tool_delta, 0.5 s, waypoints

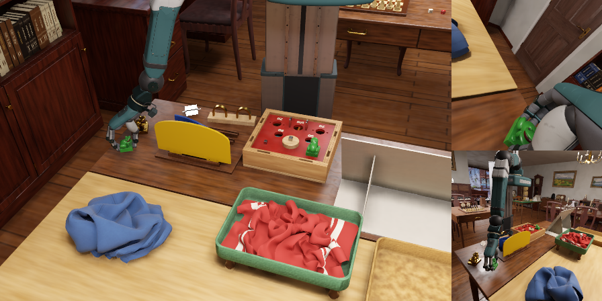R -365 921 1211, 1 100 -7, -99 0 -17, 35, tips 15 21 124, 21 70 125, 4 70 125. Base. Camera 972, -3 62 78, 100 5 0

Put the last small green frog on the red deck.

R557442397501500488485t502525493i499483495m500491497 B500500500
